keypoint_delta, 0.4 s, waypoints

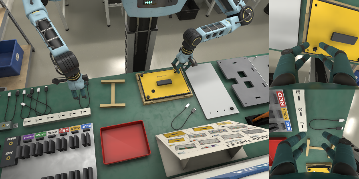R -227 691 393, 0 100 1, -21 -1 98, 42, tips 19 -30 131, 19 29 131, -19 29 131, -19 -29 131. L 299 735 590, 2 100 -5, -92 0 -40, 24, tips 19 20 131, 19 -20 131, -19 -20 131, -19 20 131. Base. Camera 1631, 4 86 51, 100 -5 0

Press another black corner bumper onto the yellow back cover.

R500500500501500496499500505t500500499i500500500m500500500r500500500 L500513496501501496500501516t500500500i500500500m500500500r500499500 B500500500
